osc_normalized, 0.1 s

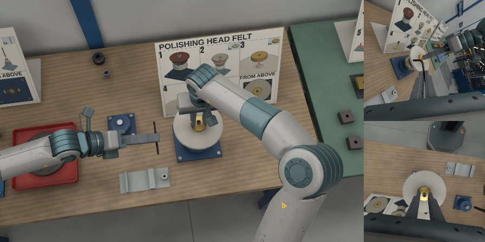R 620 -243 200, 0 0 -100, 1 100 0, 24. L 565 -100 250, 13 -86 -49, -23 -50 83, 5. Base. Camera 185 -130 1313, 37 -5 -93, -14 -99 0

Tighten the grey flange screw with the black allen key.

[-0.001, -0.025, 0.059, 0.000, 0.001, -0.023, 0.63, 0.000, 0.000, 0.000, 0.000, 0.000, 0.000, 0.99, 0.000, 0.000, 0.000]
